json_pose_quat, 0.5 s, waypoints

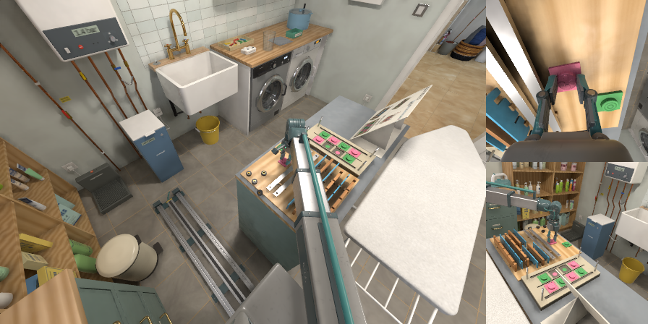R 578 505 872, -1 0 -100, 16 99 0, 32. Base. Camera 6 225 1613, 42 45 -79, 73 -68 0
{"arm": {"position": [0.578, 0.505, 0.872], "rotation": [0.003, -0.081, -0.997, 0.002], "gripper": 0.032}, "base": [0.000, 0.000, 0.000]}

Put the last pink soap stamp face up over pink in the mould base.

{"arm": {"position": [0.578, 0.505, 0.906], "gripper": 0.001}}
